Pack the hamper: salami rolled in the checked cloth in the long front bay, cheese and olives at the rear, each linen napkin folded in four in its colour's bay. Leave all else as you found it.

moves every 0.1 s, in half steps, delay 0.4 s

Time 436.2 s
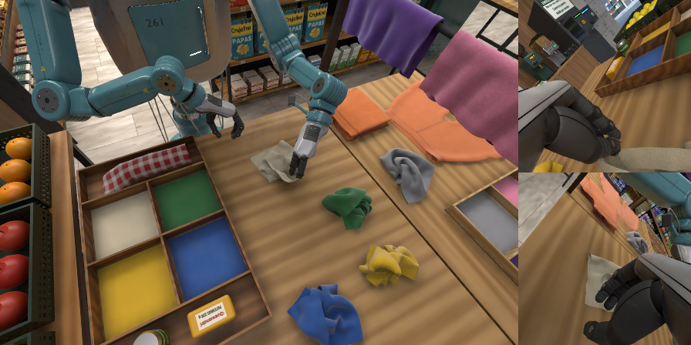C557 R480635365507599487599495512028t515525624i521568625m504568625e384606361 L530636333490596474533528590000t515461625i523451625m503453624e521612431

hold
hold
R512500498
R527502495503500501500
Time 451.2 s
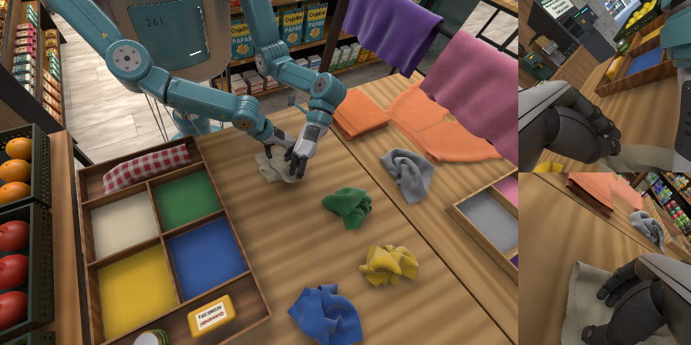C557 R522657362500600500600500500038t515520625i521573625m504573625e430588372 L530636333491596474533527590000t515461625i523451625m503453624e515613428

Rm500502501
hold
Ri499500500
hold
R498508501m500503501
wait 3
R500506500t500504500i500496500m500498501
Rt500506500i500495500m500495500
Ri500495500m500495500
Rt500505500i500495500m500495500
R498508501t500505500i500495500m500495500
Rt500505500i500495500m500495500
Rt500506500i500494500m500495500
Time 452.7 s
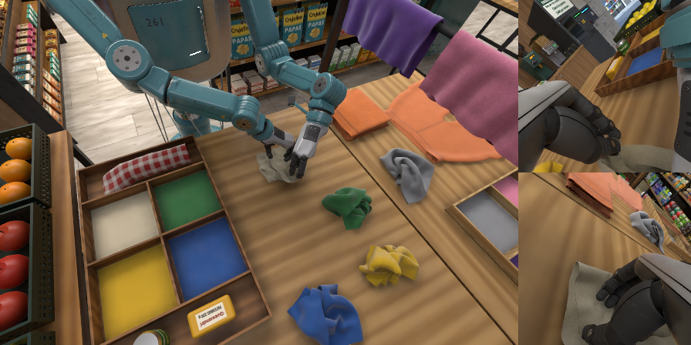C557 R522656362500600500600500500032t515523625i521569625m504570625e430588372 L530636333491596474533527590000t515461625i523451625m503453624e515613428

R498506501t500506500i500494500m500495500
Rt501507500i500494500m500495500
Rt501507500i500494500m500495500
Rt501507499i500494499m500495500
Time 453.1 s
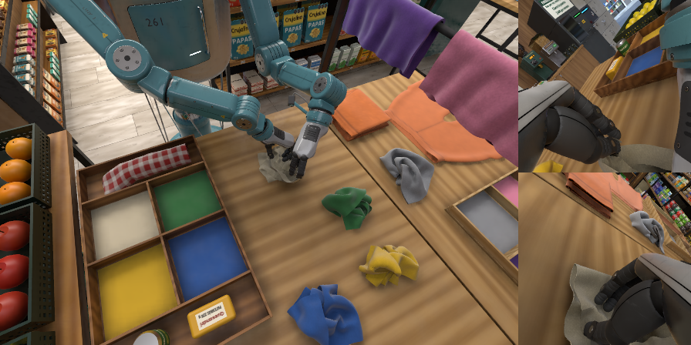C557 R522656362500600500600500500023t515526625i521563626m504564625e430588372 L530636333491596474533527590000t515461625i523451625m503453624e515613428

Rt501508499i500493499m500495500
Ri500494500m500495500
Rt500502500i500495500m500495500
R499508498i500494499m500495500
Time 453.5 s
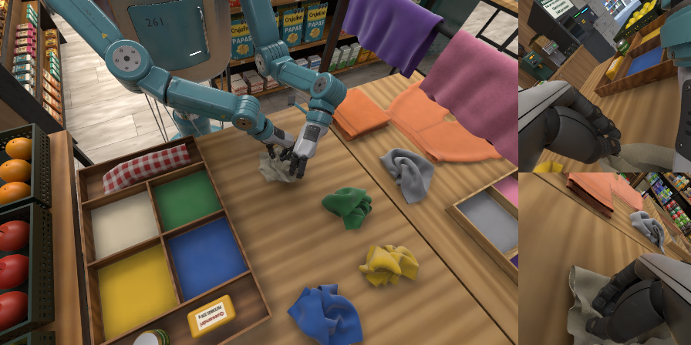C557 R522656362500600500600500500010t515532625i521556626m504558625e430588372 L530636333491596474533527590000t515461625i523451625m503453624e515613428

Rm500495500
Rt500506499m500499500
Rt501510498i499494498m500499499
R497508499t501515496i499491497m500498498
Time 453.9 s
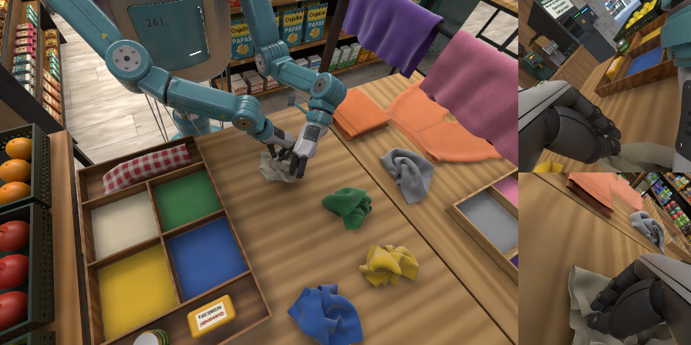C557 R522656362500600500600500500002t515535625i521552626m504552625e430588372 L530636333491596474533527590000t515461625i523451625m503453624e515613428

Rm500497498
hold
hold
Rt502515495i498490496m501496498
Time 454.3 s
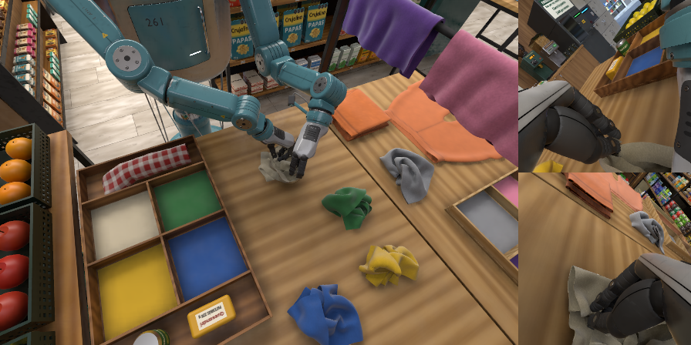C557 R522656362500600500600500500000t514537625i522550626m504550625e430588372 L530636333491596474533527590000t515461625i523451625m503453624e515613428

Rt503520492i498486494m501494497
Rt503521492
Rt503521492i497486494
hold
Ri494490495
Ri494491496
hold
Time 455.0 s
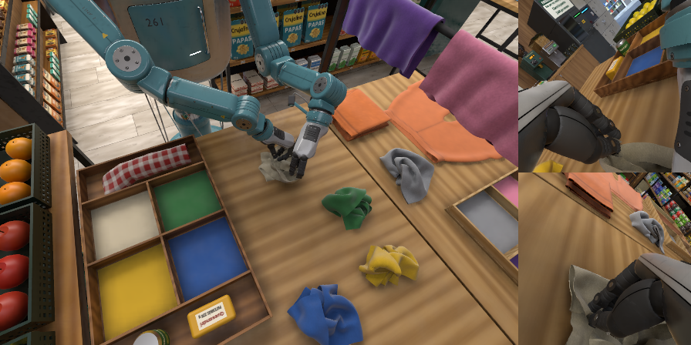C557 R522657362500600500600500500000t514538625i525547625m504549625e430588372 L530636333491596474533527590000t515461625i523451625m503453624e515613428

Ri496490495
hold
Ri499487494
hold
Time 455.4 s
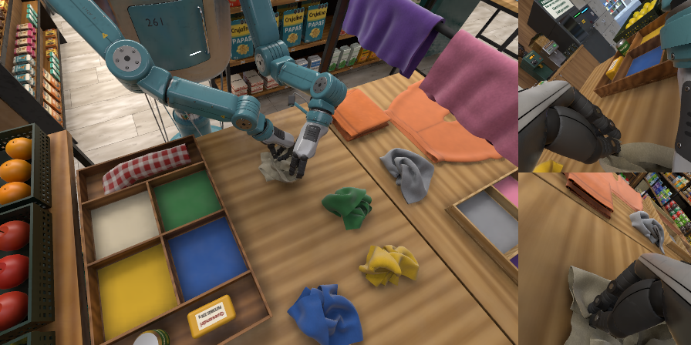C557 R522657362500600500600500500000t512538624i521547625m504550625e430588372 L530636333491596474533527590000t515461625i523451625m503453624e515613428

hold
Ri497488495
R500500500
R498498501
R498492501
R498484501
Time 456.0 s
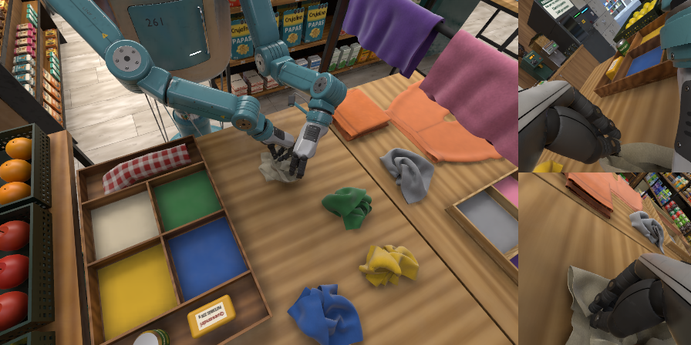C557 R522657362500600500600500500000t513538624i523547625m504550625e430588372 L530636333491596474533527590000t515461625i523451625m503453624e515613428

R496478502500502500500
R496478505499502498500
R497478506501502497500
R495478507501502497500
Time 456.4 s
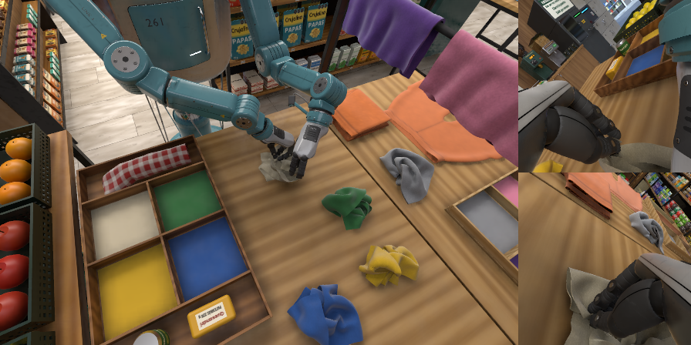C557 R522655362500600500600500500000t513538625i523547624m504550625e429588371 L530636333491596474533527590000t515461625i523451625m503453624e515613428

R491480509500502496500
R488482511500502496500
R486482512501502497500
R489486513501502497500
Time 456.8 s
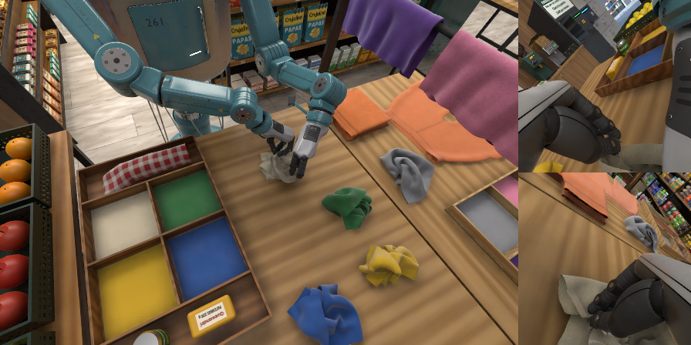C557 R521650363501600500600498498000t513538625i523547624m504550625e426587368 L530636333491596474533527590000t515461625i523451625m503453624e515613428

R493492508501502497500
hold
hold
hold
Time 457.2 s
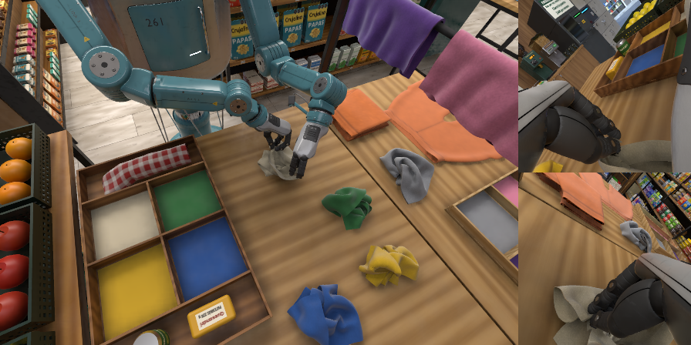C557 R518646366505600500600495497000t513538625i523547624m504550625e421587363 L530636333491596474533527590000t515461625i523451625m503453624e515613428

R495492503 L498496501
R488484504499502498500 L495490503e509502509
R482478505498502496500 L491482505498500501500e513502511
R476474506500504496500 L490478507e511502512
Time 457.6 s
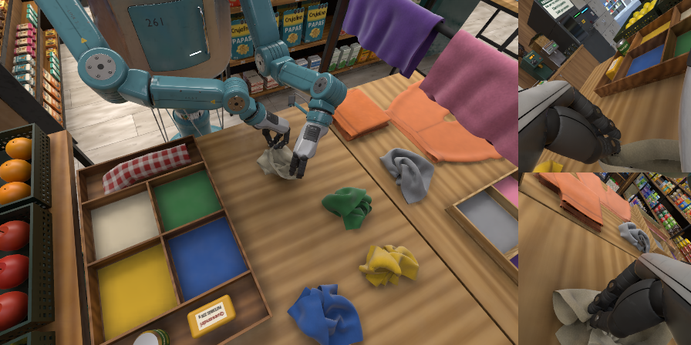C557 R518646366505600500600495496000t513538625i523547624m504550625e420588362 L530636333491596474533527590000t515461625i523451625m503453624e515613428

R474470507500504496500e469492475 L488476506496500502500e508502511
R474470507500502496500 L487476505e510502511
R475470508500502496500 L489476506496500502500e512500510
R475468508500504496500 L488476506e512500510
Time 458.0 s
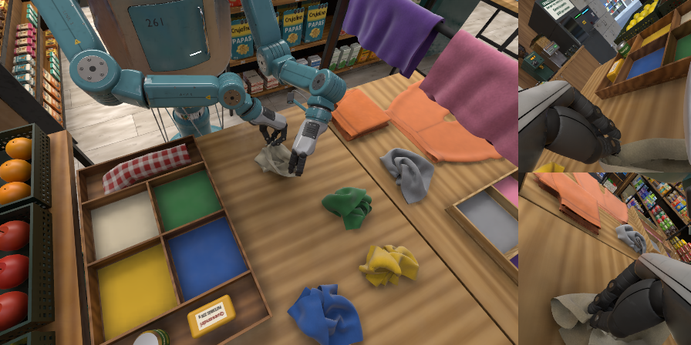C557 R514641367507600499600492494000t513538625i523547624m504550625e415588359 L528632334490596473532528590000t515461625i523451625m503453624e517614430

R474468507500504496500 L488476506498502501500e511498508
R476470506 L489476506498502501500e511498508
R476470506501502497500 L488476504496500502500e511498508
R475470508500504496500 L488476506e511498508
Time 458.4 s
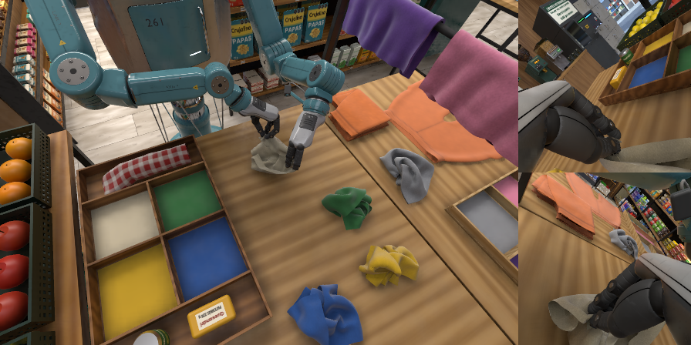C557 R510635369511599499599489492000t513538625i523546624m504550625e410586355 L526628335490595471532531590000t515461625i523451625m503453624e518614432

R474470507500504496500 L488476506498500501500e507500505
R475470508500502496500 L489476506
R480476506501502497500 L491480505498500501500
R487484505501502497500 L495486503
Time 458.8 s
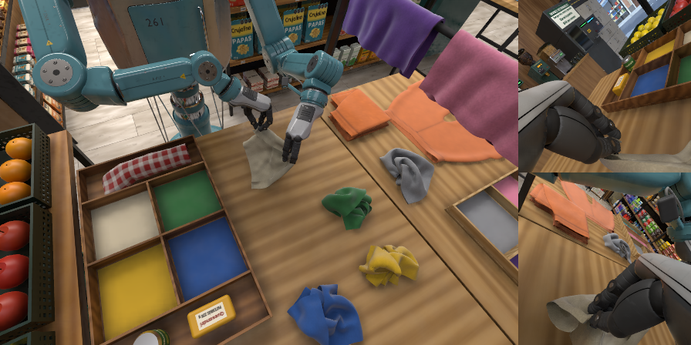C557 R504628370514599498598486489000t513538625i523546624m504550625e403585352 L523622336489595470532532589000t515461625i523451625m503453624e521614434

R492492502 L496494502498500501500
hold
hold
hold
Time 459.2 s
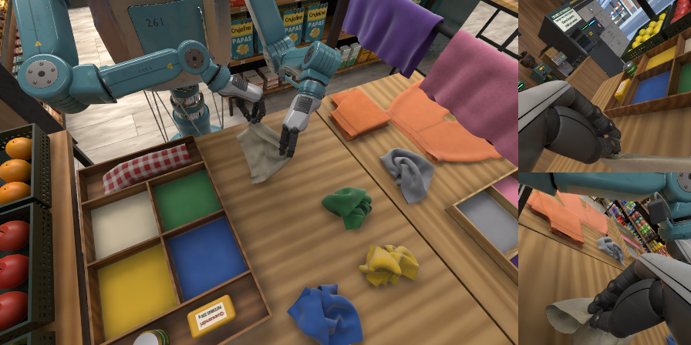C557 R500622371517598498598483488000t513538625i523546624m504550625e399585350 L521618337488594468532534589000t515461625i523451625m503453624e522614434

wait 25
R501500502 L502500499
R505506504 L505502502500498500500
R510514506500502500500 L511506503500494500500
R516522510500504500500 L517512507500488500500
R521526514500506500500 L521514509500484500500
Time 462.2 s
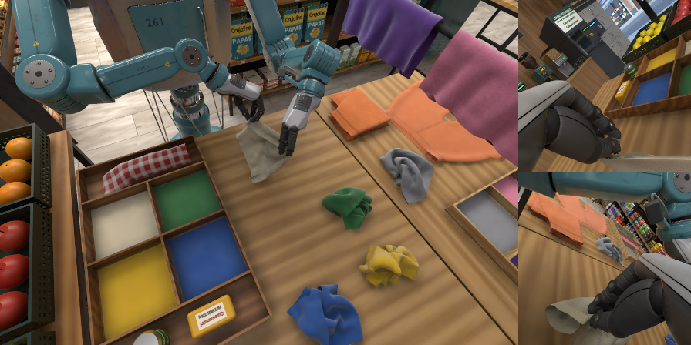C557 R499622372517598498598483488000t513538625i523546624m504550625e399585350 L521617337488594468532534588000t515461625i523451625m503453624e521614434

R522530516498506501500 L522516511500484500500
R522530516500506500500 L523516510500484500500
R523530513500504500500 L524516512499484498500
R523530513500504500500 L524516512499484498500
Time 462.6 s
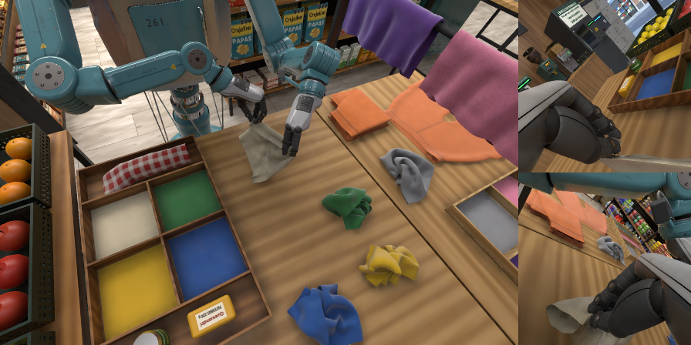C557 R502626373517598498597483486000t513538625i523546624m504550625e401587352 L523619338490594467526534590000t515461625i523451625m503453624e521615436

R524530515499506498500 L523516510500484500500
R522530516499506498500 L523516509500484500500
R521530514500506500500 L523518510500482500500
R523530513 L523516510500482500500
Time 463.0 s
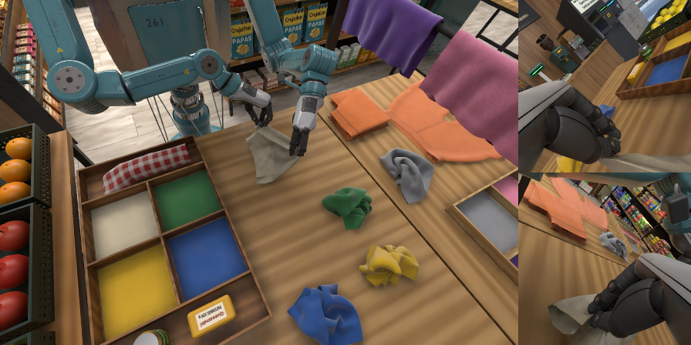C557 R507633376517599497597483482000t513538625i523546624m504550625e407592357 L529623341495594466514534593000t515461625i523451625m503453624e520618441

R524530515500504500500 L523516510500484500500
R521530514500506500500e523510522 L523514509500486500500
R515524512 L518512509500488500500
R512518510500504500500 L514508506499490498500
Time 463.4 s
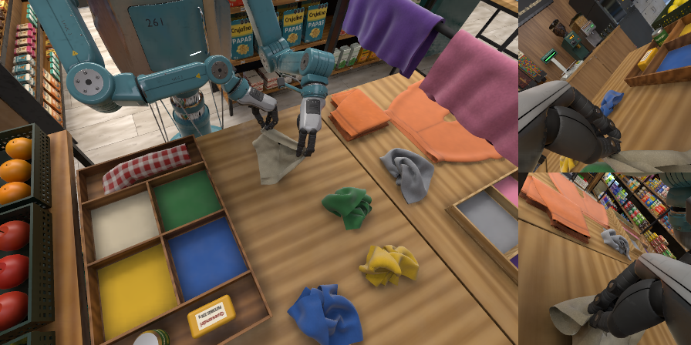C557 R512639379517599496596483478000t513538625i523546624m504550625e412596362 L534627344499594466502534594000t515461625i523451625m503453624e518620444

hold
R502504504 L502502499
hold
hold
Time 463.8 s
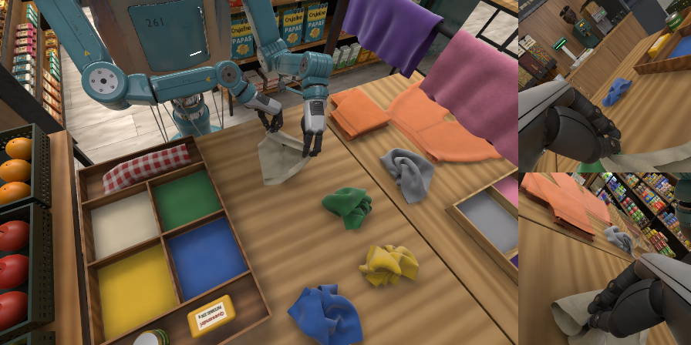C557 R516644382516599495595483475000t513538625i523546624m504550625e416598366 L539629345503594465493535594000t515461625i523451625m503453624e516622446

hold
Rt503511496i498497498m500500499
Rt502495499i499512501m500513500
Rt502484500i500525502m500521501
Rt502481501i499524501m500517500
R499500498i498516500m500512500
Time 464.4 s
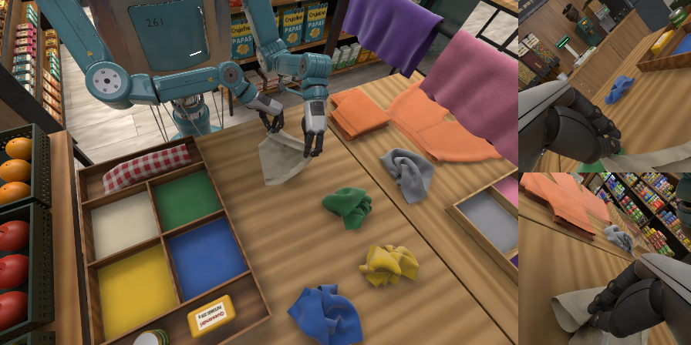C557 R517645382517598495595483474000t513538625i523547625m504550625e416598367 L539630345503594465493535593000t515461625i523451625m503453624e516622447

Rt500494500m500505500
Rt500499500m500502500
hold
Ri500499500
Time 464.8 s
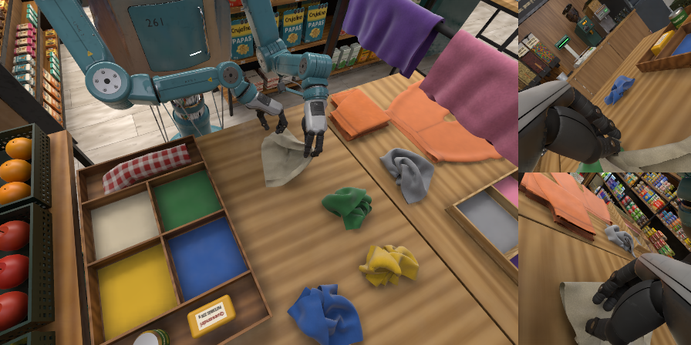C557 R516645382516599495595483474032t515523625i522570626m504570626e416598367 L539630345503594465493535593000t515461625i523451625m503453624e516622446

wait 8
R499484498
R498464496501502502500
R495448496
R494442492500504504500e506460477
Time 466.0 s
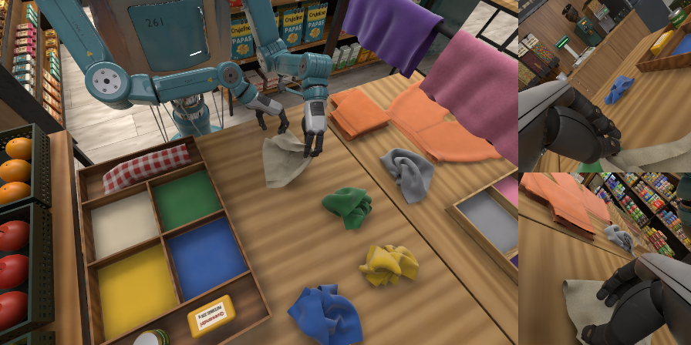C557 R516645382516599495595483474038t515520625i521573626m504573625e416598367 L539630345503594465493535594000t515461625i523451625m503453624e516622446

R491458487501508506500e508458476
R490478480503512505500e504470482
R489494474504516507500e499486489
R487498466504520507500e499490494
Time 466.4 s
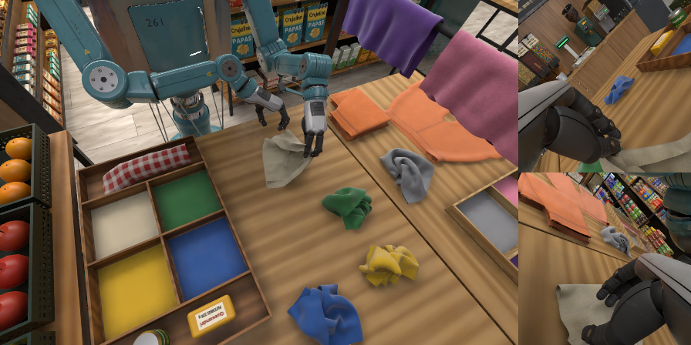C557 R516638381516599496595484473038t515520625i521573626m504573625e416595365 L539630345503594465493535593000t515461625i523451625m503453624e516622446

R485500458504522507500e496484488
R483498450503522505500e493484486
R483500441504522507500e491488487 L500500500
R482500435504522507500e490482485
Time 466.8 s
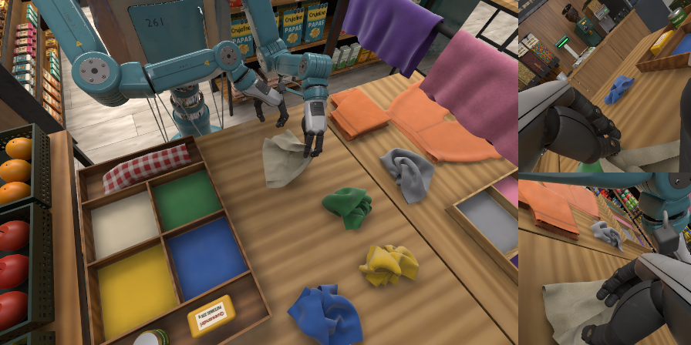C557 R513632377511599496593488465038t515520625i521573626m504573625e417589361 L539630345503594465493535594000t515461625i523451625m503453624e516622446

R480500427504520507500e488478481
R477500426503520505500e485484485
R482498435503518505500
R486500451502512504500
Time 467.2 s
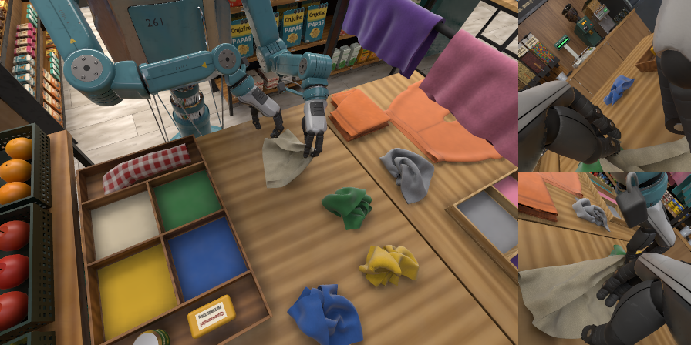C557 R509632365505600498585495448038t515520625i521573626m504573625e415585357 L539630345503594465493535594000t515461625i523451625m503453624e516622446

R493500474501506502500
hold
hold
hold
